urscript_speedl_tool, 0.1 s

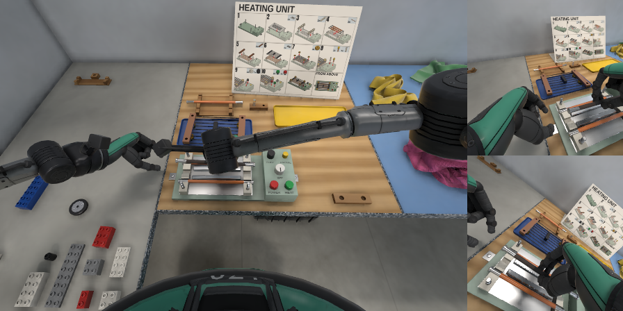R -50 474 308, -7 100 0, 1 0 100, 3, tips 15 36 123, 24 53 125, 6 54 124, -11 42 56, -22 42 51. L -202 474 312, 57 82 -1, -1 0 -100, 13, tips 15 -27 124, 15 -67 126, 7 -43 74, -10 -40 66, -21 -39 59. Base. Head 0 52. Camera 1362, 0 82 57, 100 0 0

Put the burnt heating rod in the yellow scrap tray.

speedl(in_tool([0.001, 0.000, -0.013, 0.00, 0.00, 0.00]), a=5) # right
rq_move(255) # right
set_thumb([0.000, 0.000, 0.000]) # right
set_index([-0.005, -0.012, 0.006]) # right
set_middle([0.006, -0.001, 0.010]) # right
set_ring([0.000, 0.000, 0.000]) # right
set_little([0.000, 0.000, 0.000]) # right
speedl(in_tool([0.000, 0.000, 0.000, 0.00, 0.00, 0.00]), a=5) # left
rq_move(221) # left
set_thumb([0.000, 0.000, 0.000]) # left
set_index([0.000, 0.000, 0.000]) # left
set_middle([0.000, 0.000, 0.000]) # left
set_ring([0.000, 0.000, 0.000]) # left
set_little([0.000, 0.000, 0.000]) # left
set_base([0.000, 0.000, 0.00])
set_head([0.00, 0.00])
